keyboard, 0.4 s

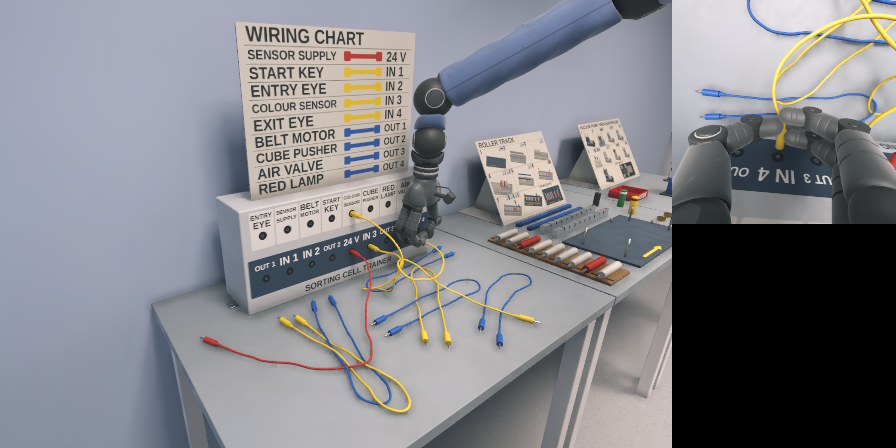R 208 415 950, -3 100 3, -77 0 -64, 0, tips 0 -12 159, 15 3 159, -15 11 161. Base. Camera 493, 0 36 93, 100 1 0

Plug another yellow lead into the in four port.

> a4 f4 w7
